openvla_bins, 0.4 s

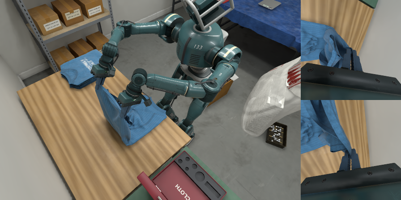R -270 -68 986, -39 79 47, -65 13 -75, 6. L -127 68 886, -39 78 48, -65 14 -75, 4. Base. Camera 1871, 0 -60 -80

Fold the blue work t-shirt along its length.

98 152 116 122 122 132 16 98 152 117 123 123 132 15 128 128 128
